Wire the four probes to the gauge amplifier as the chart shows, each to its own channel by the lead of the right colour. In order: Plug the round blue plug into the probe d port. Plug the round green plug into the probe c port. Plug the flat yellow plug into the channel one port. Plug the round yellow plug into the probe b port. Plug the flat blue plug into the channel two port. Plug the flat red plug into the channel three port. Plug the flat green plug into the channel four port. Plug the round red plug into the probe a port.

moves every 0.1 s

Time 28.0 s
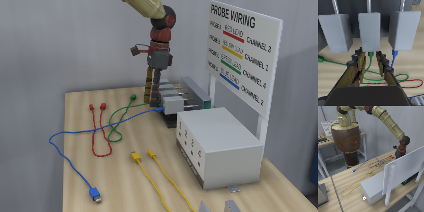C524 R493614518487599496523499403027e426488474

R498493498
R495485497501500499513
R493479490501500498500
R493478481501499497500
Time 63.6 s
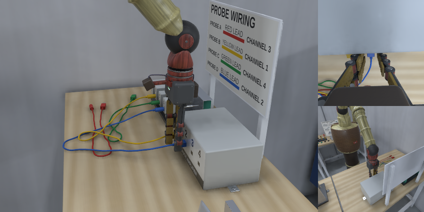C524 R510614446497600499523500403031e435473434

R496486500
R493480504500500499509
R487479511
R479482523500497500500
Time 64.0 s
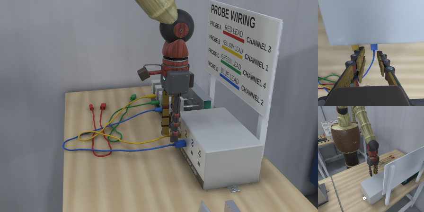C524 R506607449498600499523499403031e433466435

R472487535500493500500
R466493544501487500500
R465496549501480499500
R464498550501475499500
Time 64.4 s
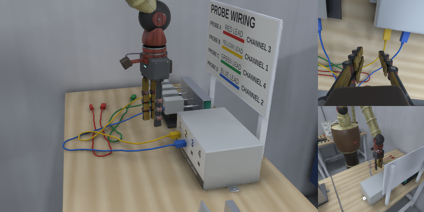C524 R493605468499600499545500411040e427458445

R463499551501474500500
R463499550501474500500
R464499550501474500500
R464499549501474500500
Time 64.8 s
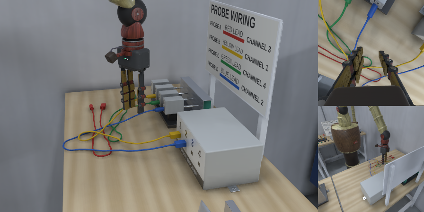C524 R478606489500600499575500434040e419454458

R464499550501474500500
R464499550501474500500
R464500549500474500500
R465500549500475501500
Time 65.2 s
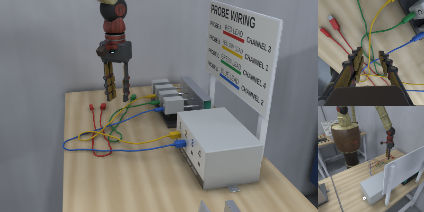C524 R464606511501600499594499466040e411453472

R465501549501475501500
R467504545501477501500
R470508539501482500500
R477513531501488500500
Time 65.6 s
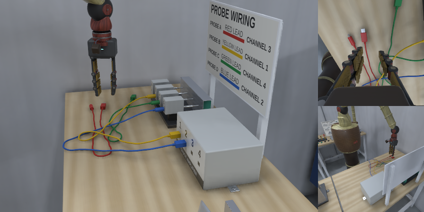C524 R451609530500600499600499496040e403456483

R484517522501493500500
R490517513
R494514507
R496507503
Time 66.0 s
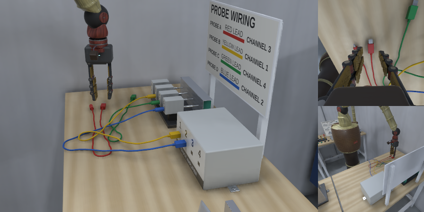C524 R447616535500600499600500500040e402463489

hold
R499498499
hold
hold
hold
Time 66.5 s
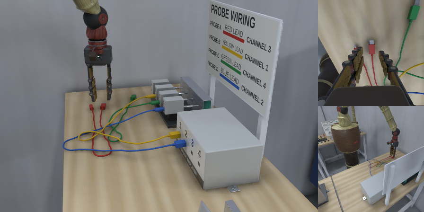C524 R447617536500600500600500500040e401463489

hold
R501498497
hold
hold
hold
